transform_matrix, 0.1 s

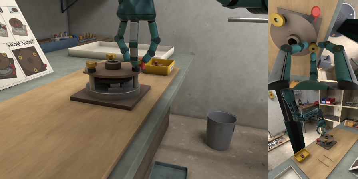R 365 233 122, -1 0 -100, -100 -2 1, 35, tips 0 -26 152, 22 13 153, -22 12 152. Base. Camera 21 681 237, 58 -74 -34, -78 -62 2
matrix: 0.017 -1.000 -0.006 0.365 -1.000 -0.017 -0.002 0.233 0.002 0.006 -1.000 0.122; gripper: 0.035; thumb: 0.000 -0.026 0.152; index: 0.022 0.013 0.153; middle: -0.022 0.012 0.152
base: 0.000 0.000 0.000

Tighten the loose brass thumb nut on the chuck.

matrix: 0.422 -0.906 -0.005 0.366 -0.906 -0.422 -0.004 0.231 0.002 0.006 -1.000 0.121; index: 0.023 0.013 0.153
